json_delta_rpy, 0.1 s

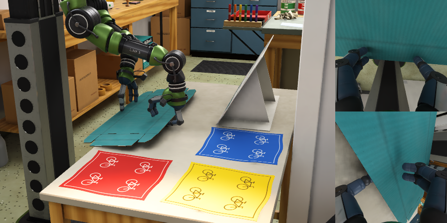R 472 -150 20, -54 9 -84, -83 14 54, 44, tips 0 -32 129, 12 29 130, -12 29 130. L 272 17 15, 0 0 -100, 1 -100 0, 100, tips 0 60 145, 12 -58 146, -12 -58 146. Base. Camera 1026 -1644 621, -31 89 -34, 95 33 -1

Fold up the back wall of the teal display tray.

{"left": {"position": {"x": 1.5, "y": 0.2, "z": 2.3}}}
